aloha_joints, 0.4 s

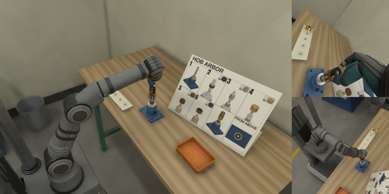R joints 8 20 -3 57 32 82 -58, 535 18 168, 2 -1 -100, 66 75 1, 15, tips 14 20 104, 13 58 105, 5 37 53. Torso joints 349. Base. Camera 60 -607 781, 44 62 -65, 82 -57 1
[0.136, 0.349, -0.047, 1.001, 0.562, 1.425, -1.017, 0.18, 0.014, 0.020, 0.104, 0.013, 0.058, 0.105, 0.005, 0.037, 0.053, 0.349, 0.000, 0.000, 0.000]

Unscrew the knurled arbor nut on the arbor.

[0.136, 0.347, -0.047, 1.004, 0.562, 1.425, -1.018, 0.24, 0.014, 0.017, 0.104, 0.013, 0.061, 0.105, 0.005, 0.036, 0.056, 0.349, 0.000, 0.000, 0.000]
